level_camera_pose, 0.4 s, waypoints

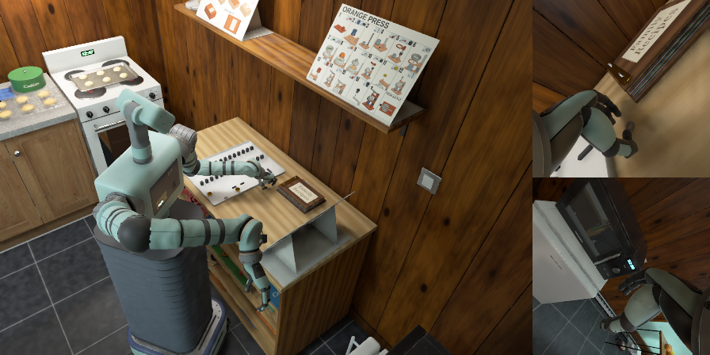R -2 993 628, -23 95 -18, 59 -1 -81, 55, tips 13 6 105, 18 73 105, 4 74 106. L 58 1379 1524, 4 100 3, -80 5 -60, 16, tips 14 -19 90, 14 -59 92, 5 -37 62. Base. Camera 1391, 2 65 76, 100 -3 0
R499748407477595482559499419055t500500500i500500500m500500500 L515845631504600503420505440016t500500500i500500500m500500500 B500500500

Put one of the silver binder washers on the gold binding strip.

R499748407477596482559499419055 L514848631504600503420505440016
